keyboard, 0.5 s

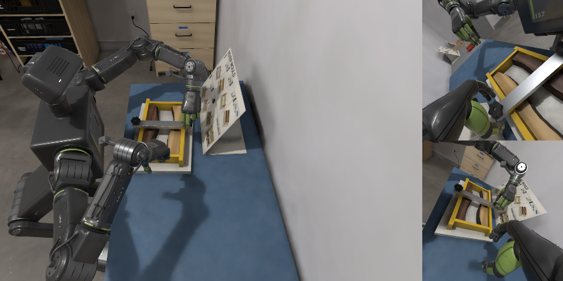R -164 760 526, 0 100 0, 40 0 92, 49, tips 15 15 125, 24 79 125, 7 79 125, -10 40 66, -21 39 59. L -67 832 802, 0 100 0, 12 0 99, 54, tips 15 -12 124, 23 -81 125, 6 -81 125, -10 -40 66, -22 -39 60. Base. Camera 946, 3 77 64, 100 -4 0

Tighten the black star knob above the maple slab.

L> d2 f6 w2 x12 thumb 0 -11 -1 index 0 6 -1 middle 0 6 -1
